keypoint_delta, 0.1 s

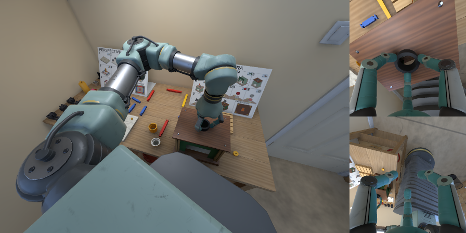R 528 278 -67, -24 96 17, -58 0 -82, 49, tips 0 -33 147, 28 16 147, -28 16 146. L 123 403 294, 1 100 2, 98 0 -21, 49, tips 0 33 147, 30 -17 146, -25 -15 146. Base. Head 35 50. Camera 599, 0 77 64, 100 0 0

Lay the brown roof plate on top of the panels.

R500500500502500504497500497t500501500i500500500m500500500 L499513501486500504515500498t501483494i479516490m514508494 B500500500
